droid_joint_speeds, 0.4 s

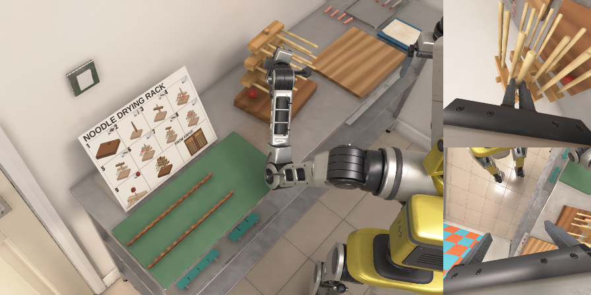R joints 117 5 -68 81 -64 115 -92, 340 29 445, 0 0 -100, 0 100 0, 110. L joints 20 27 21 116 25 -76 73, 533 432 273, 90 15 -41, -43 24 -87, 9. Torso joints 478. Base. Camera -570 426 1253, 58 10 -81, 17 -99 0

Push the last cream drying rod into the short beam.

[0.00, 0.00, 0.00, 0.00, 0.00, 0.00, 0.00, 0.00, 0.02, 0.00, -0.01, -0.03, -0.02, 0.00, 0.01, 1.00, 0.000, 0.000, 0.000, 0.000]
